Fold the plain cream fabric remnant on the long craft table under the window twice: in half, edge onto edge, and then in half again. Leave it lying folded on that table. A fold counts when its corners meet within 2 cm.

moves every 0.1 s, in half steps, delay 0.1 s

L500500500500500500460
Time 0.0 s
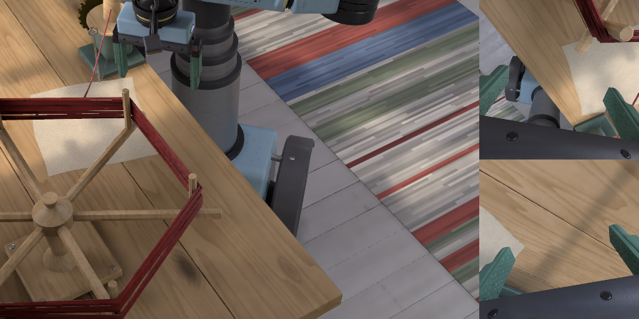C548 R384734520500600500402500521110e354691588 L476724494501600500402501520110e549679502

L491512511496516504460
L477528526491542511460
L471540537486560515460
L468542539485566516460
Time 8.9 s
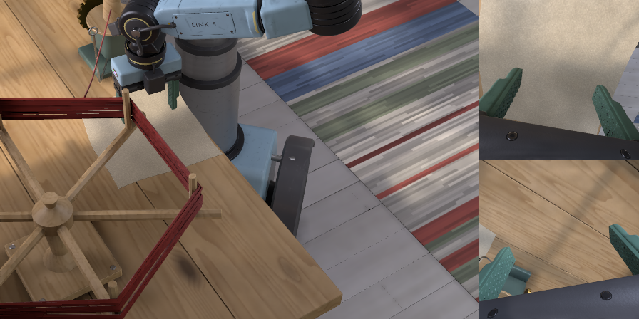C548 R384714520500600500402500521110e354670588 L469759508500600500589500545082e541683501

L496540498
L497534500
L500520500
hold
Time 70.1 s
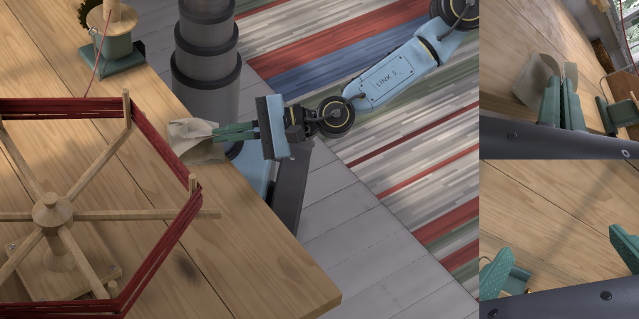C548 R384713520500600500402500521110e354670588 L499759497402519492481433572002e607714539

hold
hold
hold
L500500494515496505500
L499500490529494509500
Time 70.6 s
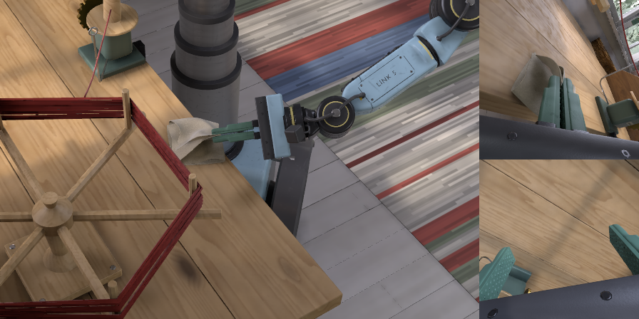C548 R384713520500600500402500521110e354670588 L499759497402519492481433571002e607714539

L499500487535494512500
L498498486535494512500
L499500484533492510500
L499500487531494510500
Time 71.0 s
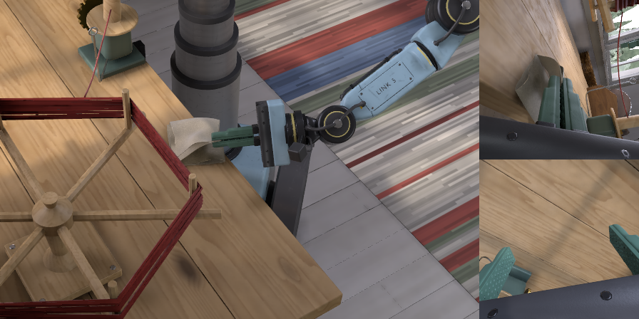C548 R384713520500600500402500521110e354670588 L498759494401513491484415551002e605715538

L502500493519496507500
hold
L500500500
L500500500500500500500
L500502500503500500500
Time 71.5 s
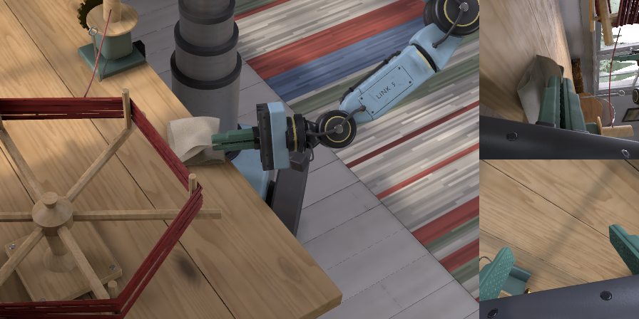C548 R384713520500600500402500521110e354670588 L498759493401510489486409540002e604716538

L501506499514500498500
L506512498527502497500
L507514496534502496500
L506516498536502495500
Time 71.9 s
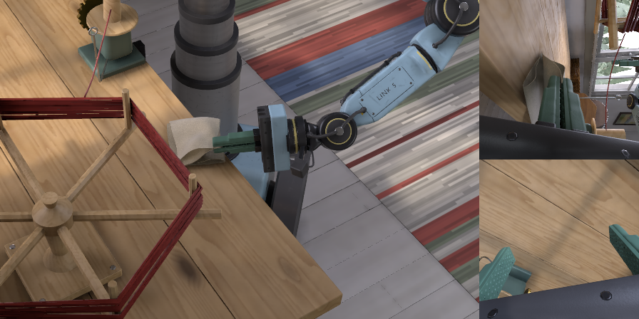C548 R384713520500600500402500521110e354670588 L499761492401513491485405527002e604715536

L504516499534500493500
L504516499533500492500
L503512500522500494500
hold
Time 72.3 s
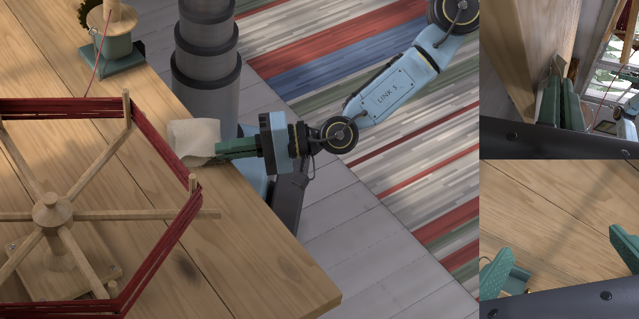C548 R384713520500600500402500521110e354670588 L500764492402520495480402503002e603712532

hold
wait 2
L501496501500500500516
L503492500
L508492500
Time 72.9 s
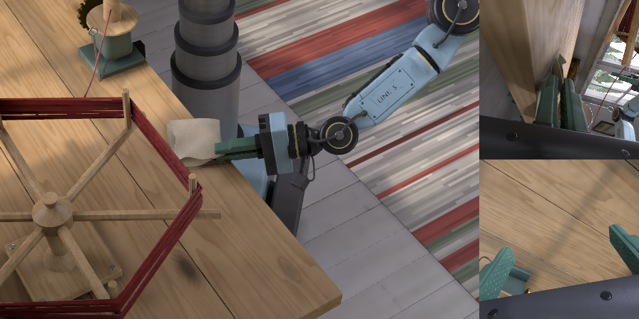C548 R384713520500600500402500521110e354670588 L501764492402520495480402502012e603711532

L514496501
L523496501
L533492500500500500508
L540488502
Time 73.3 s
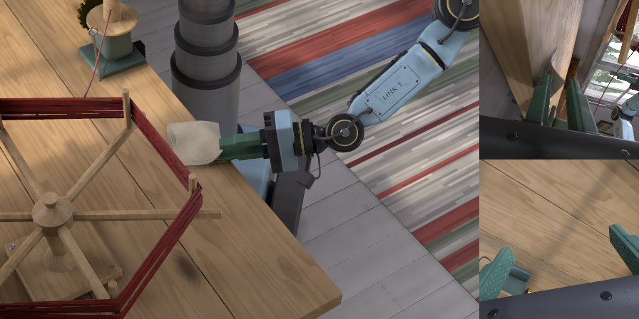C548 R384713520500600500402500521110e354670588 L503763492402520495480402502018e605709533

L535484503499500496500
L517482507494500481500
L498482510488500465500
L491482511484498458500
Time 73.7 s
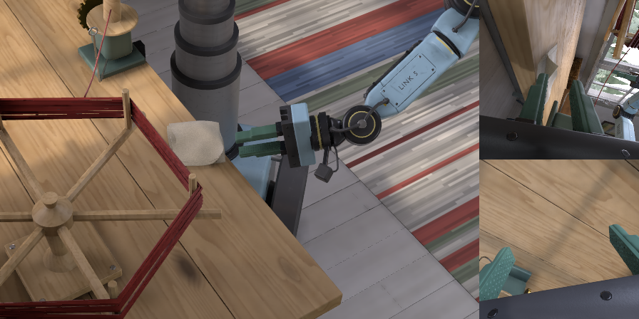C548 R384713520500600500402500521110e354670588 L510760493404526495474404504026e610703535

L491486508485498462503
L490492504488498468500
L487496504490498471500
L487494504492500473500
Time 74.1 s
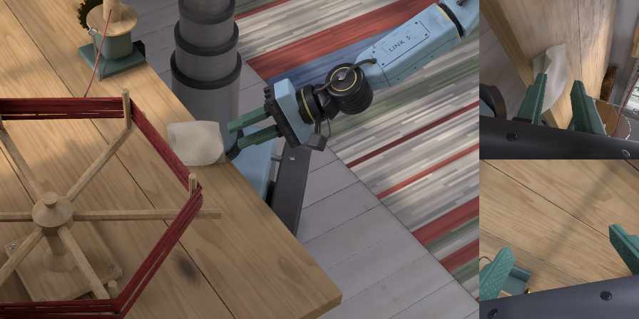C548 R384713520500600500402500521110e354670588 L508757495414550489449415513029e611689529

L490494504492500473500
L494494500491498478500
L495498497494498484500e466458474
L496506501495500486500e477480483
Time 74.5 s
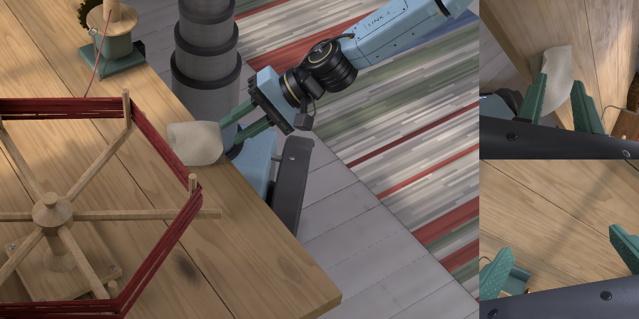C548 R384714520500600500402500521110e354670588 L506755495425564484434427518029e601670518

L493506504495500483500
L491504502497500484500e469474480
L492502500496500487500e473482484
L493502501495498488500
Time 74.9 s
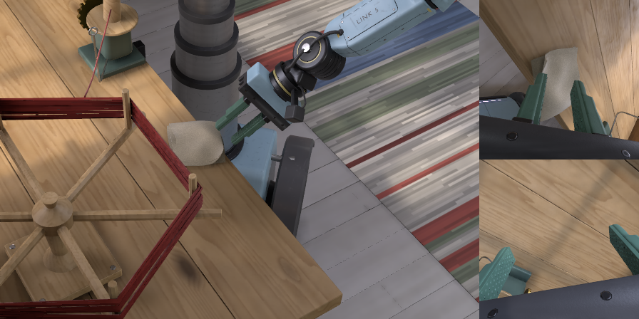C548 R384714520500600500402500521110e354670588 L504756495432571481427435521029e595665515

L493502501495498486500e474486486
L493502501495500486500
L493502501496500487500
L487504501493498480500e447476477
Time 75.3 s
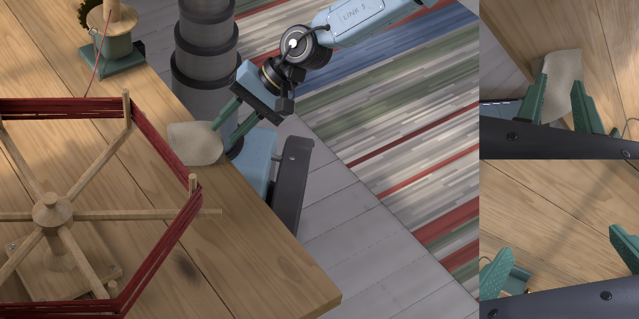C548 R384713520500600500402500521110e354670588 L503756495440577478420444522029e589662512

L472508498484498458500e393464461
L459510499477498438500e347462454
L457510500474496429500e324478464
L466506504479496441500e349496481
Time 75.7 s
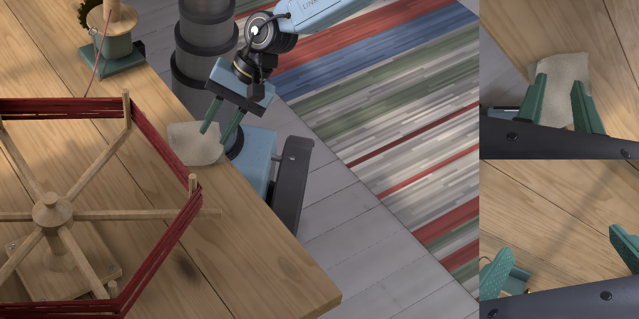C548 R384714520500600500402500521110e354670588 L497758495464588468408471526029e568656505

L481502503489498467500e424504493
Le477504499
hold
hold
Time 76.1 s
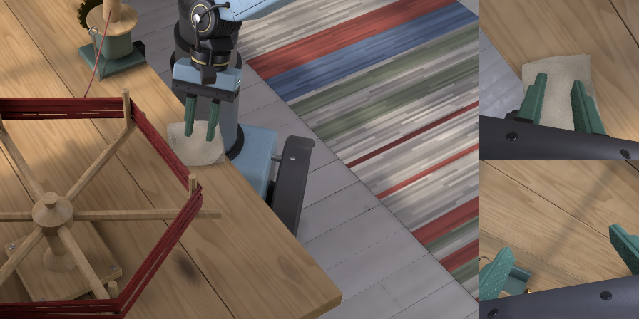C548 R384714520500600500402500521110e354670588 L493758495490591459403501526029e549656503

L497510497507502499500
L496522496514502498500e504520496
L498526494514500498500e510528494
L500522494514500498500e512526495
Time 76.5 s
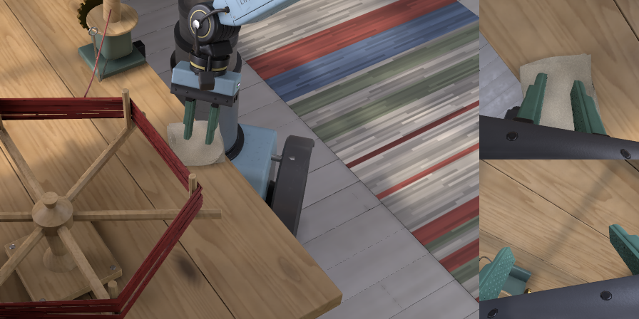C548 R384713520500600500402500521110e354670588 L492761495490593464404500526029e549657502

L507518493511500498500e519520497
L516516494510500499500e523520498
L519512494507500499500e526518499
L516508494e526518499
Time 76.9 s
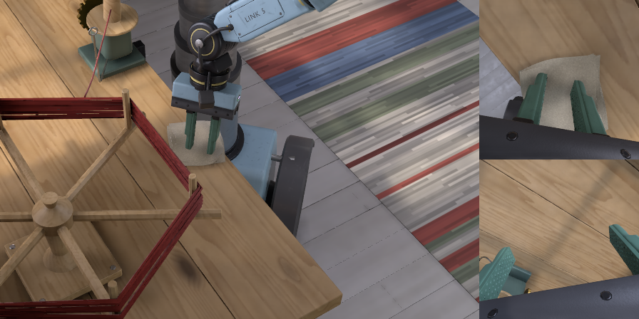C548 R384714520500600500402500521110e354671588 L494765493492596472403499526029e553662501

L509506498
L504502499500500500497
hold
hold
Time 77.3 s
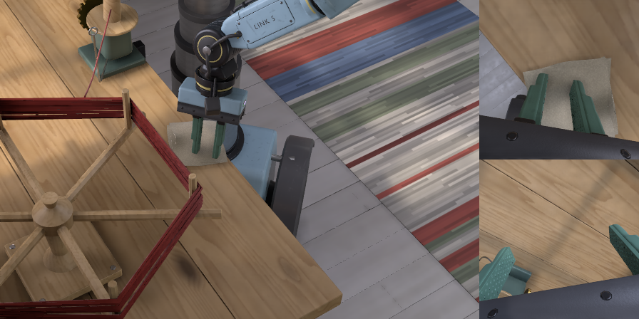C548 R384713520500600500402500521110e354670588 L496766493492596474403499526026e556664501

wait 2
L500502500
L500502500500500500503
L500504500500500500503
hold
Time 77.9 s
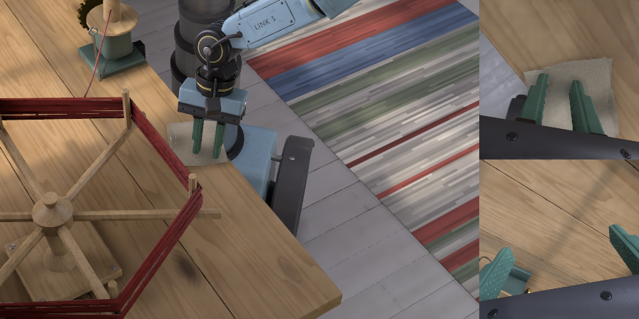C548 R384713520500600500402500521110e354670588 L496766493492596474403499526029e556664501

L499504501500500500497
hold
L497504500500498500500
L496504498500492500500
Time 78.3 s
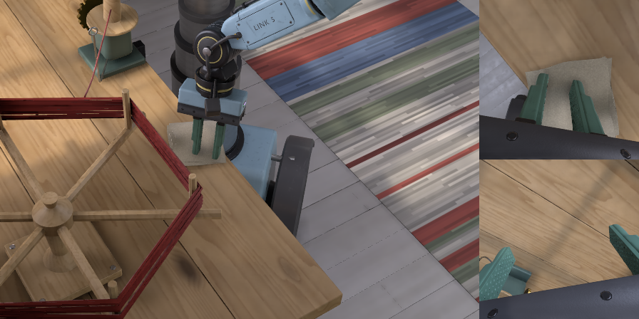C548 R384713520500600500402500521110e354670588 L496767493492596474403499526026e556665501

L490502498500486500500
L487502498500480500500
L486504496500478500500
L485502495500476500503
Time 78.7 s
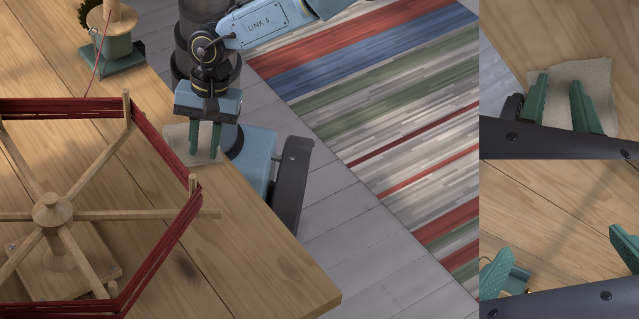C548 R384713520500600500402500521110e354670588 L495767492495596473401500517026e554666501

L486502496500476500500
L486504496500478500497
L486502496500480500500
L489502497500484500500
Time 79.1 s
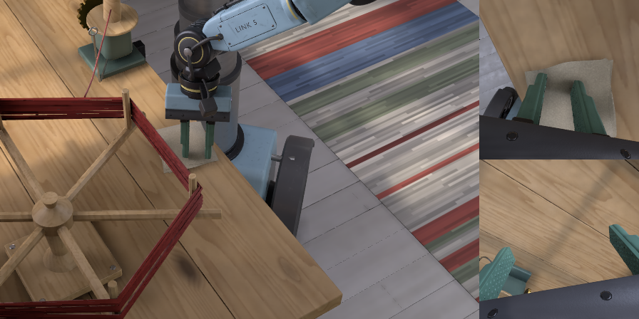C548 R384713520500600500402500521110e354670588 L492767492500596472400500500027e550668500

L493504498500490500500
hold
hold
L500502500501500501503
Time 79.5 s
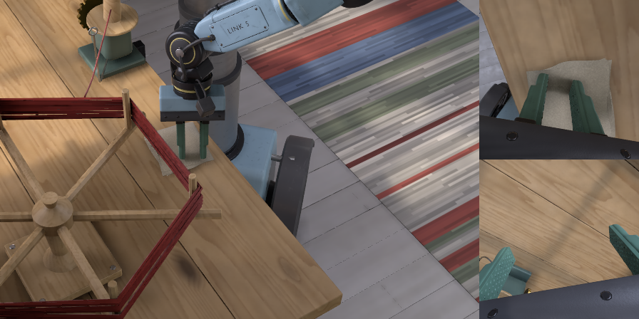C548 R384713520500600500402500521110e354670588 L490767491502596472400500492026e548669500

L500500500
L500486500500500500500
L503468500500500500540
L508454503500500500540
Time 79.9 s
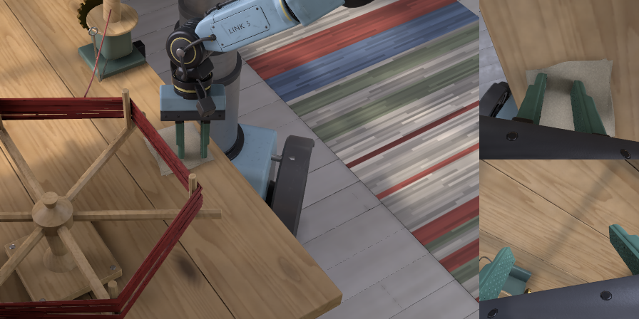C548 R384714520500600500402500521110e354670588 L490766491502596473400500492029e549668500

L515446508500500500527
L523440514e528448510
L532434517e539446514
L543428521e551446519
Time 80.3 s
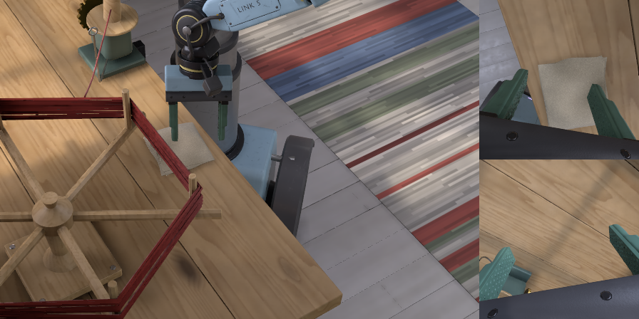C548 R384714520500600500402500521110e354670588 L493754493502596473400499492070e554660502

L553424523499500499500
L558420526
L558422526
L539450516
